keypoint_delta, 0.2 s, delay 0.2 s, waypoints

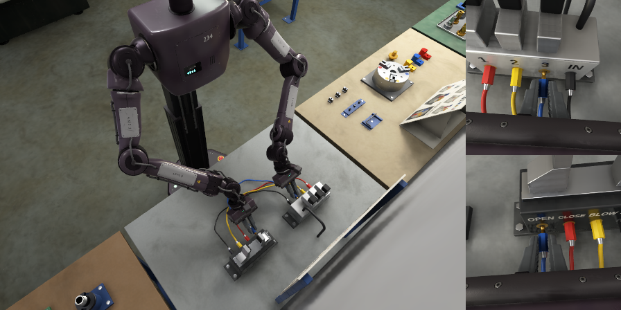R 80 1155 362, 43 74 -52, -77 -1 -64, 13. L 265 1154 514, 42 75 -51, -77 0 -63, 13. Base. Camera 1209, 0 85 52, 100 0 0

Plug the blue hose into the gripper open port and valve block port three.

R510500488491499490510499506 L510500488510499508490499492 B499500500
